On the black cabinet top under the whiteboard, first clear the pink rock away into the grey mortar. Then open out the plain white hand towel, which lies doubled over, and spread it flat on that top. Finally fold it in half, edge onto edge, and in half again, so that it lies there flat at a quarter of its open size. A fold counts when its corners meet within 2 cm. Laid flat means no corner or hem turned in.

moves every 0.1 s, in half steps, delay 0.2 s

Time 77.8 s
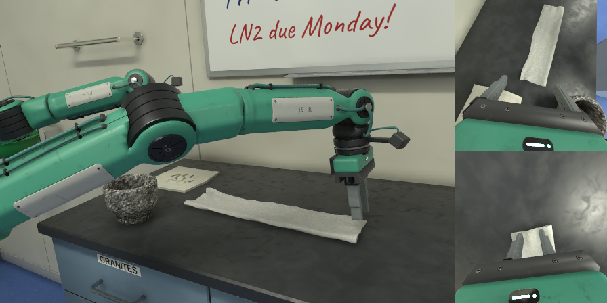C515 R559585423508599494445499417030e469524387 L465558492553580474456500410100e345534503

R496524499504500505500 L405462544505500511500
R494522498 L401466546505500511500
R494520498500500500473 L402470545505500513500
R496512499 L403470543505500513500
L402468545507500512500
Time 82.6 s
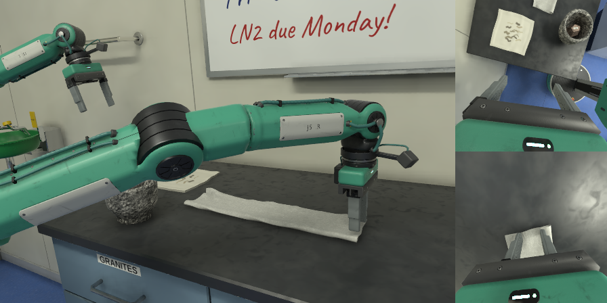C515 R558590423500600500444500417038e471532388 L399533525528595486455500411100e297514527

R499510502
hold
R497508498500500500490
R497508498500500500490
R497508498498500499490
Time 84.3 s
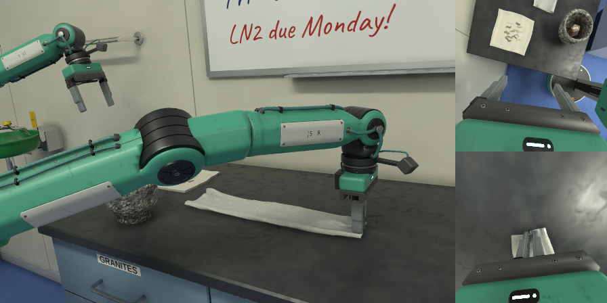C515 R559593424501600500445500416008e472534389 L399533525528595486455500411100e297514527

R448420530495500489500e470420487
R440414535492500487500e468422493
R442420536490500486500e472440488
R441424537488500485500e471446490
R439426536488500482500e472452495
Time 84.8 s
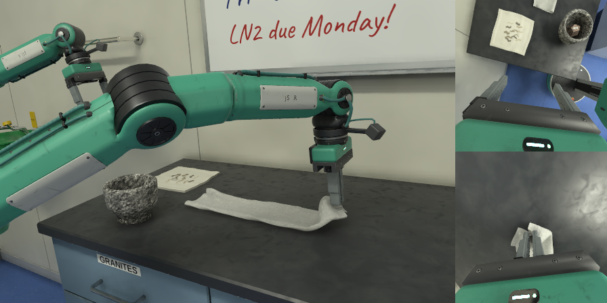C515 R549580430507600496445500416007e465515383 L399533525528595486455500411100e297514527

R437424539486500481500e474462499
R437424539488500482500e483476500
R439426541488500482500e491486503
R438428538488500482500e489486512
R434436540488500482500e487482520
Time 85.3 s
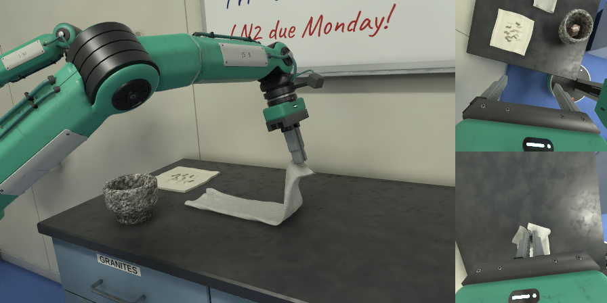C515 R531557442525595483445500416007e457502379 L399533525528595486455500411100e297514527

R429448544486500481500e489486527
R428488546485500480500e493494532
R428530546486500481500e501506534
R433554542488500482500e506514538
R437564539488500482500e505512547
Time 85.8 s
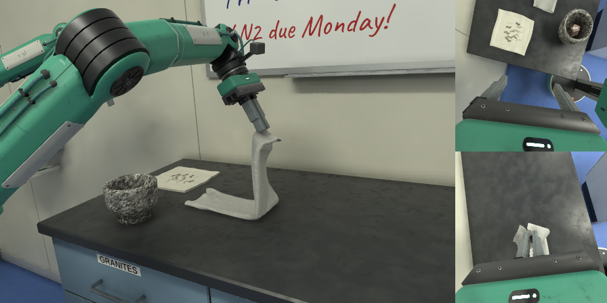C515 R513544454543586472445500416007e454498383 L399533525528595486455500411100e297514527

R437564539490500483500e509520552
R435562538490500483500e504520558
R438564538490500483500e496516567
R442560536490500486500e497522568
R449552528492500490500e507536558
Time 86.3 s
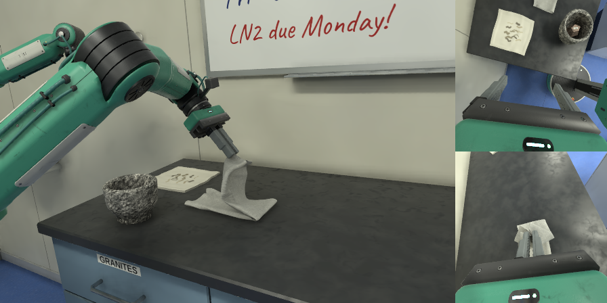C515 R495561465557573462445500417007e455501395 L399533525528595486455500411100e297514527

R461544522494500491500e514544543
R465540520496500492500e517550538
R468538519496500495500e519554537 L497498498
R469536518496500495500e516554533
R474530514498500496500e513546528
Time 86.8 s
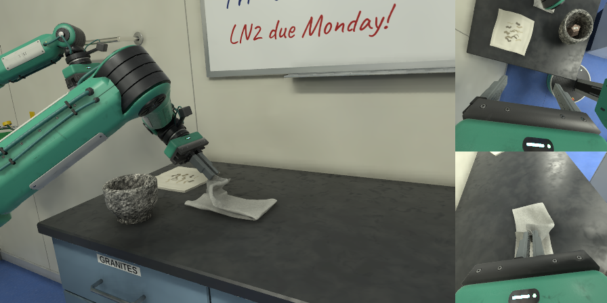C515 R483576473564564458445500416007e457511408 L399533525528595486455500411100e297514527

R486516507e508530517
R494504501
hold
hold
hold
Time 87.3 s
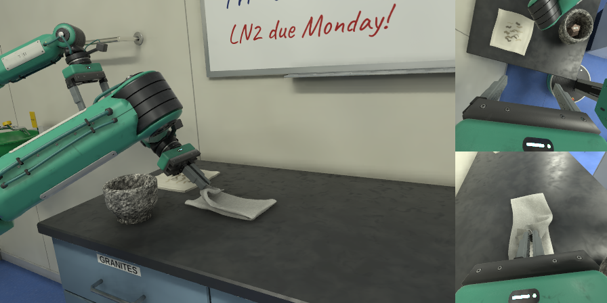C515 R478583477566562456445500417007e460520413 L399533525528595486455500411100e297514527

hold
hold
R500498500
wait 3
R493498503
R491496506502500501523
Re503510507
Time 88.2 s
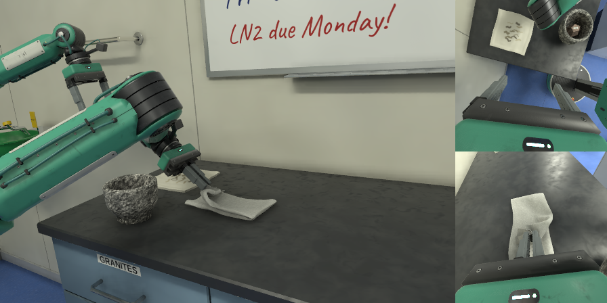C515 R478583477566562456445500416007e460520413 L399533525528595486455500411100e297514527

hold
R498498499
R496496499502500501500
R489480505504500505500
R484460509507500512511
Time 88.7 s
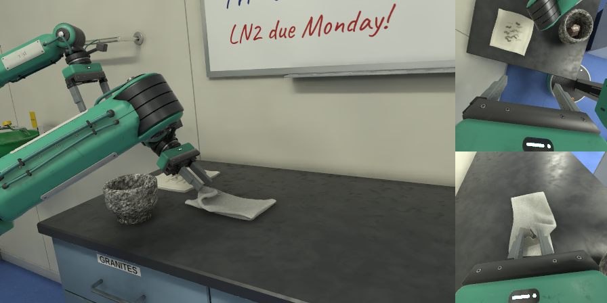C515 R477583478565563457445500416030e460521414 L399533525528595486455500411100e297514527

R486446507512500518500e491466482
R492442502518500524535e487454469
R507446493520500528500e500470454
R523456484519500530527e514492447
R531464480519500530500e513492446
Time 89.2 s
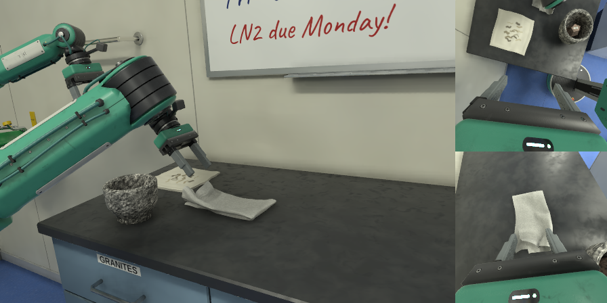C515 R475571479554577465445500416065e459513409 L399533525528595486455500411100e297514527

R529466479518500527514e508492450
R521470483514500519500
R512478489510500514500
R503488495
R499494497
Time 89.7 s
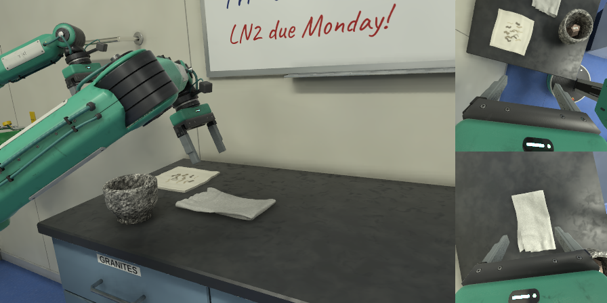C515 R483562474533592478445500416100e462511394 L399533525528595486455500411100e297514527

hold
hold
hold
R487514508506500506481
R475530519510500514460
R463548530513498521460
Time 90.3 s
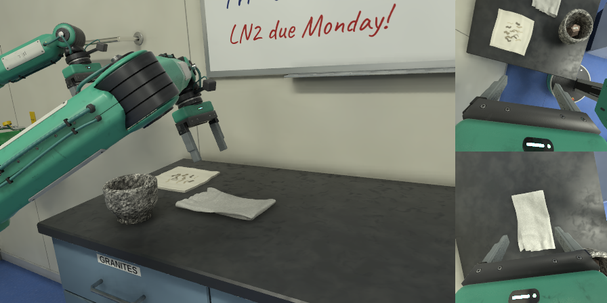C515 R483561474531593480445500416097e462511392 L399533525528595486455500411100e297514527

R454560536515498525460
R450564538516498526464
R454560536516496526481
R464554524514498519500
R475548515510500514500
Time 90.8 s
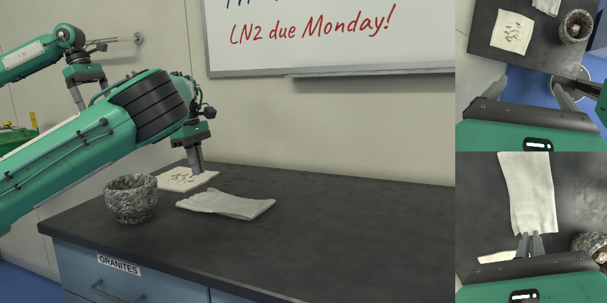C515 R472577484511599493447499415003e465518394 L399533525528595486455500411100e297514527

R484540509506500509500e503508507
R489534505504500505500e500502507
R492518502
R496506499502500501500
R498498499
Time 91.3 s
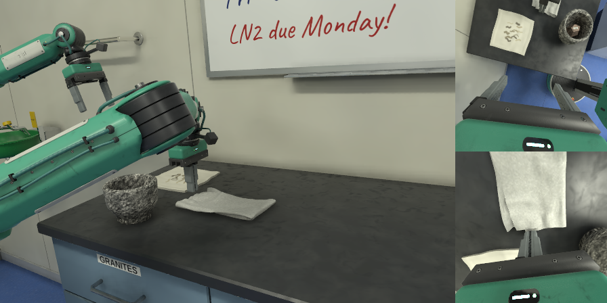C515 R467589487500600499448500415003e467523394 L399533525528595486455500411100e297514527

hold
hold
R498506499
R499514497
R499516497
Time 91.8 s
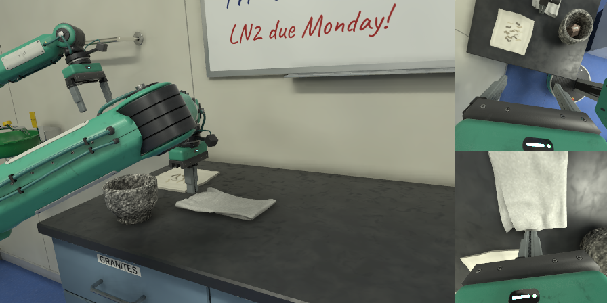C515 R467590487500600500448500415003e468523394 L399533525528595486455500411100e297514527

R500514500
R502508504
R503502509
R505502511
R507502512
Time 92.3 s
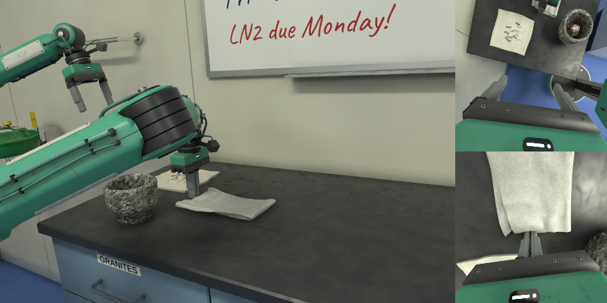C515 R468593487500600500448500415003e468525395 L399533525528595486455500411100e297514527

R509502511
R510502510
R509502508
R509502508
R506502506
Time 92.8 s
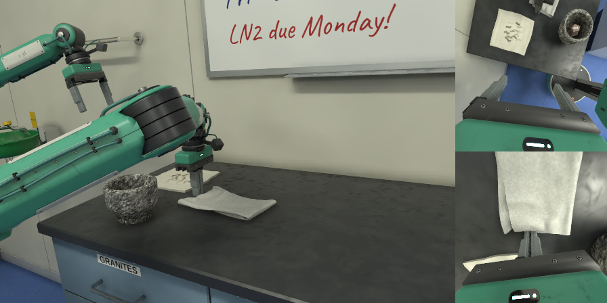C515 R470593490500600500448500415003e467525398 L399533525528595486455500411100e297514527

hold
hold
hold
R497480498
R495460497498500499527
R496458495493506488500
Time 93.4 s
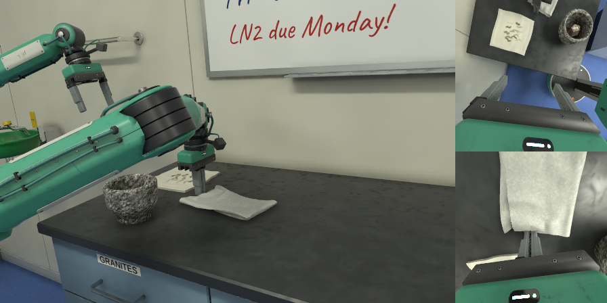C515 R472593492500600500448500415003e467525399 L399533525528595486455500411100e297514527

R497468491486512478540
R496474488484514474527
R496478488481514475533
R496478485479514474500
R496478485481514475519
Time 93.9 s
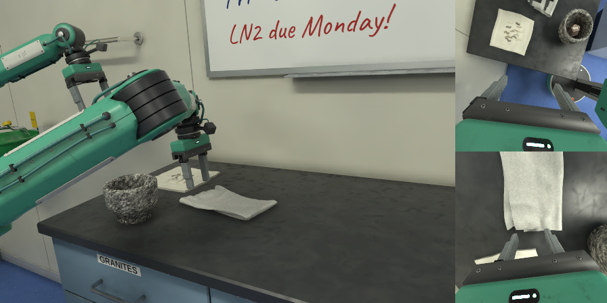C515 R472585490513599491442500419057e463518402 L399533525528595486455500411100e297514527

R496480488483510482500e484492530
R497486491489508488500e494504523
R497494493494504494500e497506515
R498498496
hold
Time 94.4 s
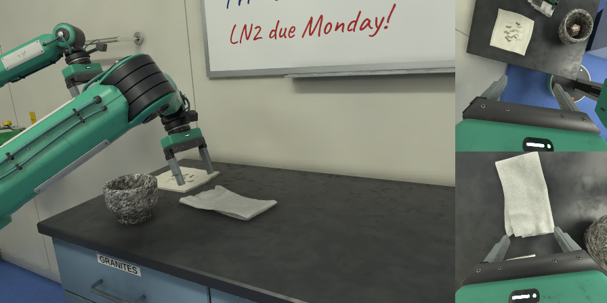C515 R471580487529592473433500426097e458513409 L399533525528595486455500411100e297514527

hold
hold
R498506496494500494480e503514514
R498516492487502487460e507528522
R498524489483502482460e510542528
R497530486482502480473e513552531
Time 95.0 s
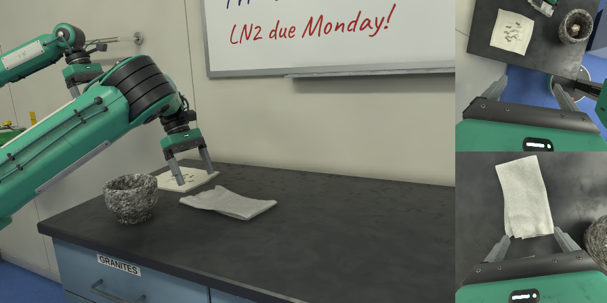C515 R471581486531590471432500426087e458514410 L399533525528595486455500411100e297514527

R498530489486502485500e510544524
R498526492493500493500e506530516
R498526496
R497526498
R497514498
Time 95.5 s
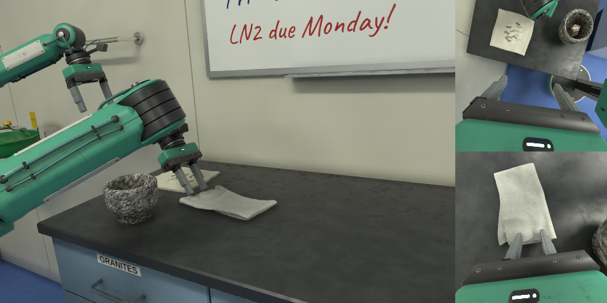C515 R471588484542581460431500427038e461524415 L399533525528595486455500411100e297514527

R497508498
R498508499500500500490
R498508499500500500490
R498508499499500502490
R500508500501500503490
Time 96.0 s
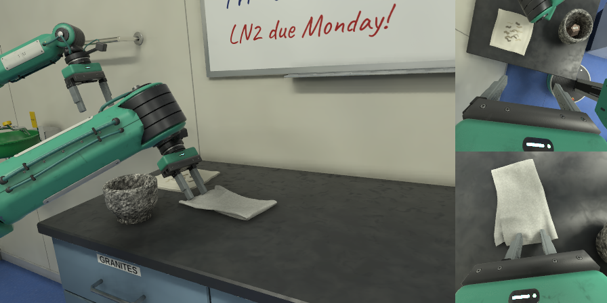C515 R471591484543580459431500427035e461525416 L399533525528595486455500411100e297514527

R501508498502500501490
R499508497502500501491
R499508497500500500492
R501508498500500500494
R501508498502500501495
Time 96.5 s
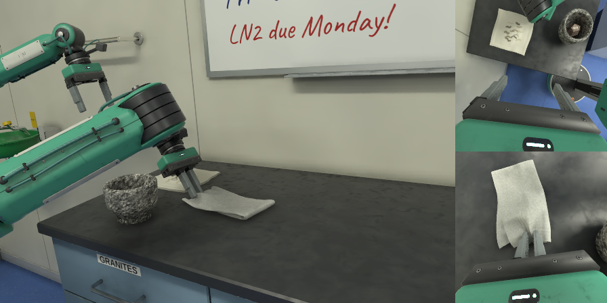C515 R471592484543581459431500427011e461525416 L399533525528595486455500411100e297514527

hold
hold
hold
R504492493e498490496
R513476487502500504500e495474487
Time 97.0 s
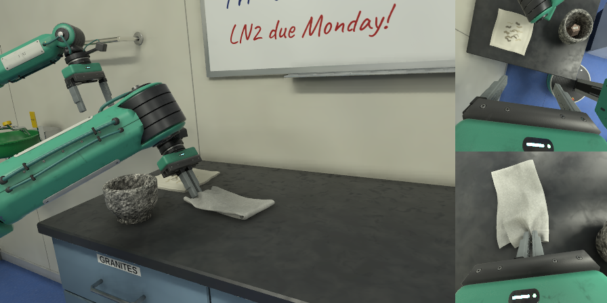C515 R471592484543581459431500428006e461525416 L399533525528595486455500411100e297514527

R520460482504500505500e494466477
R523448477505500503500e494460469
R530442470507500504500e499466458
R535442466507500507500
R532454471507500507500
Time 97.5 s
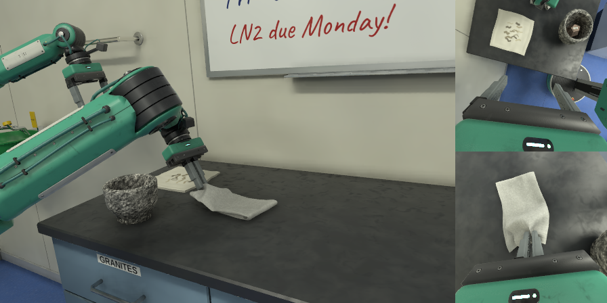C515 R476583479540583462431500427006e460518410 L399533525528595486455500411100e297514527

R521466480504500505500
R510482490
hold
hold
hold
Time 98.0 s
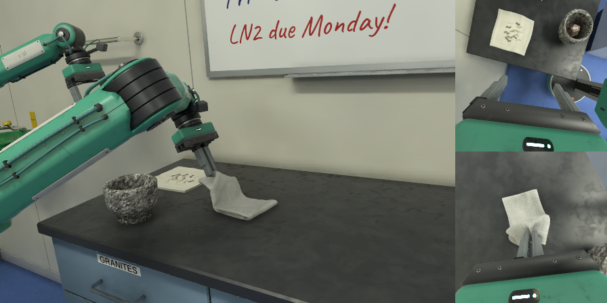C515 R483574474536587465431499427006e462514400 L399533525528595486455500411100e297514527

hold
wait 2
R488508507499500497500
R477522516496500495500
R465536527493500493500
R459546532491500492500
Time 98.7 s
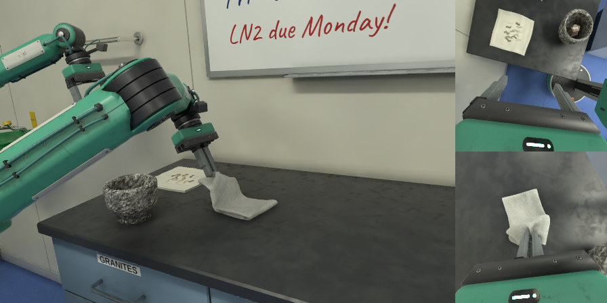C515 R482575474537586465431500428006e462514401 L399533525528595486455500411100e297514527

R464544529493500493500e495528554
R471536521494500494500e506546541
R477532516e510548528
R482526512500500500513e508538520
R489512505e504520512
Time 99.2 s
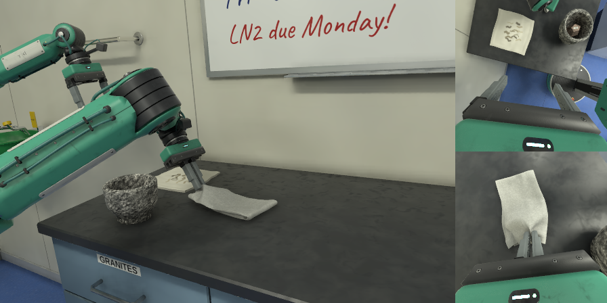C515 R474585482542581459431499428006e460520414 L399533525528595486455500411100e297514527

Re501508506
hold
R498498499
hold
hold
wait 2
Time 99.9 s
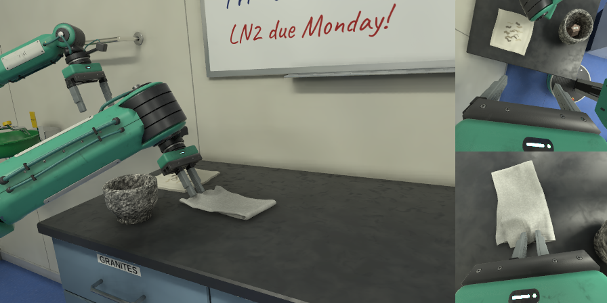C515 R471590484542581459431499428019e461525416 L399533525528595486455500411100e297514527

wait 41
R497498501
R488494507e502518511
R482492512e504528515
R489494509e502520511
hold
hold
hold
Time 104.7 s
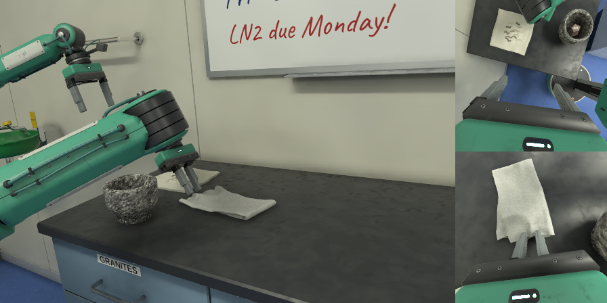C515 R469589486542581459431499428019e462528417 L399534525528595486455500411100e297514527

R497500501507500504500e499494497
R496500502514500512503e500482486
R494500501518500520500e501476474
R493500503524500526500e505478465
R493500503526500525500
R493502503523500523500
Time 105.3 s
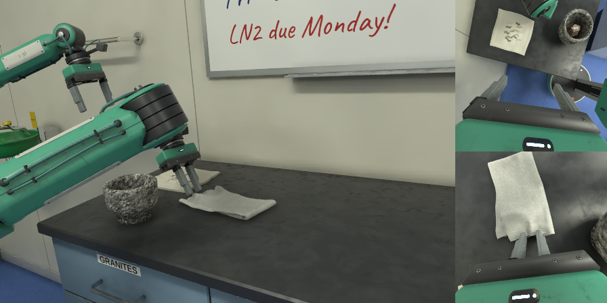C515 R469590486535587466431500428022e462524413 L399533525528595486455500411100e297514527

R496508502515500517500e512510479
R497512501509500508503e503500492
R496508499
hold
R498498499500500500497
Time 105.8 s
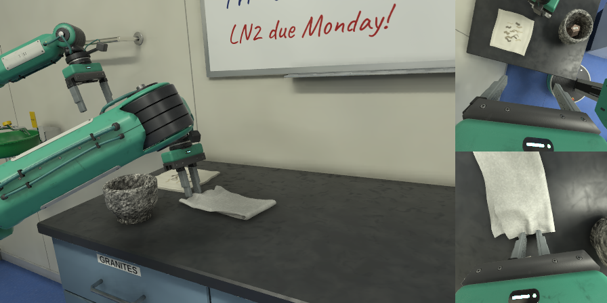C515 R468592487518597482431500427022e465524404 L399533525528595486455500411100e297514527

R498498499500500500490
R498498499500500500490
R497496501500500500493
R497496501500500500494
hold
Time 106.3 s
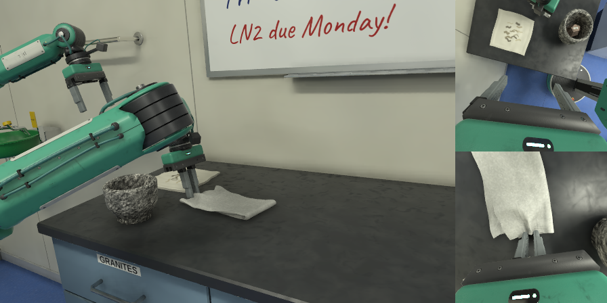C515 R468593487518597483431500427012e465524404 L399533525528595486455500411100e297514527

R497498498
hold
hold
R498498499500500500490
hold
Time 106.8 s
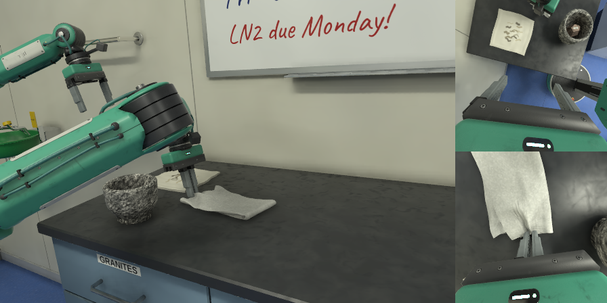C515 R468592487518597483431500427005e465524404 L399533525528595486455500411100e297514527

hold
hold
R504478493
R513458487
R523440477502500501500
R532434471502500504500e499478466
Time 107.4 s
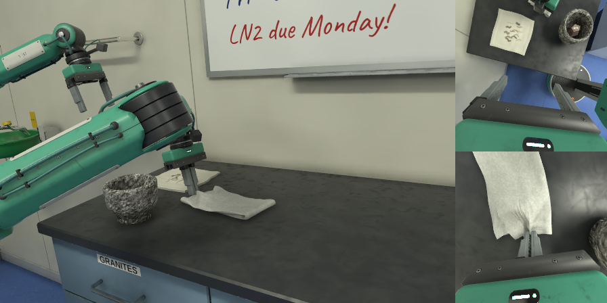C515 R469590486518597483431500427003e465523403 L399534525528595486455500411100e297514527

R532440471504500505500e495472468
R523456477503500502500e494478477
R511474488
hold
hold
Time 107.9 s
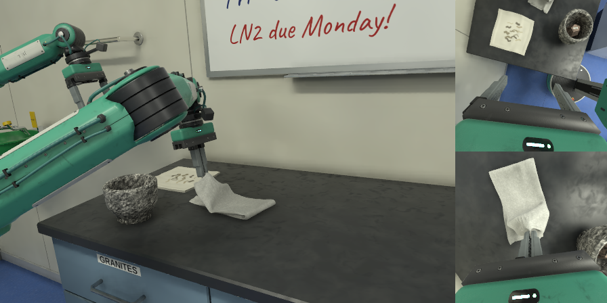C515 R476576479515598486431500427003e465517394 L399533525528595486455500411100e297514527

hold
R498498499
hold
R499494497502500501500
R510480490503500502500
R522462479506500506500
R536442464509500508500
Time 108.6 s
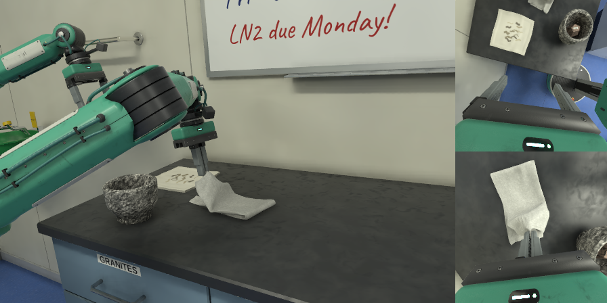C515 R477575479515598486431500427003e465517393 L399533525528595486455500411100e297514527

R547426455510500510500
R552424451511500512500
R555428450513500513500e496488463
R559436448514500515500
R561442445516500516500
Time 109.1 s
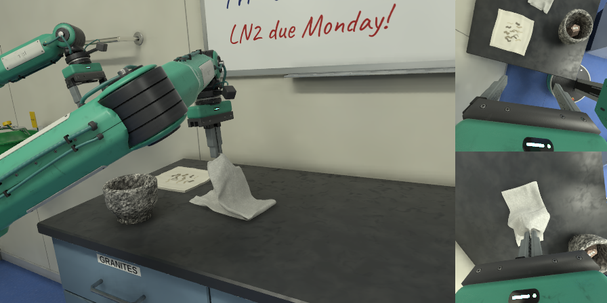C515 R488559469506600494431500427003e466516382 L399533525528595486455500411100e297514527

R566454441517502518500
R570466439518502520500
R569494438518500517500
R568522439514500515500
R565546443513500513500
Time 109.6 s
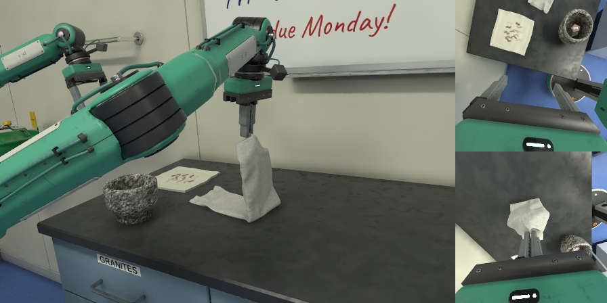C515 R507545454488599511431500428003e467518372 L399533525528595486455500411100e297514527

R558558447512500511500e512530486
R555564448512500511500
R554562449512500511500
R552562451509500511500e510526517
R546556457509500508500e510520524
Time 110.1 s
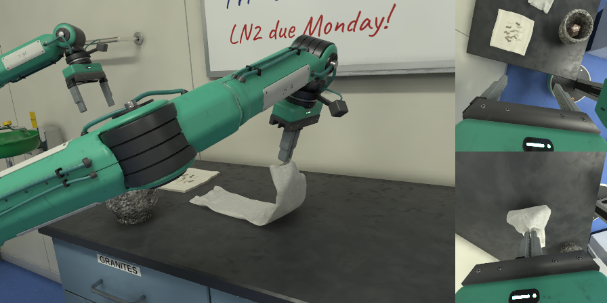C515 R525558438475594523431500427003e470528366 L399533525528595486455500411100e297514527

R539548464507500504500
R531542468503502502500
R529538471503500502500
R529538471503500502500
R524536475501500503500
